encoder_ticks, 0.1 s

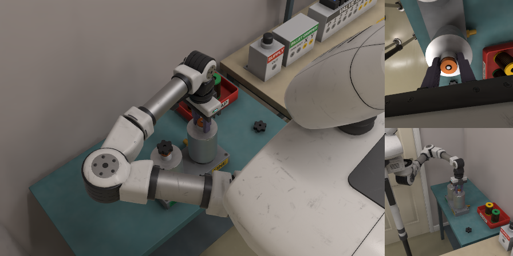R joints -47 99 83 129 79 90 12, 590 -118 190, 0 0 -100, 100 -8 0, 32. Torso joints 669. Base. Camera 63 400 1091, 46 -42 -78, -71 -70 -4
1518,3176,2997,3512,2945,3067,2185,32,669,0,0,2048

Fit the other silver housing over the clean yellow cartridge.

1518,3173,3003,3514,2952,3063,2184,0,669,0,0,2048
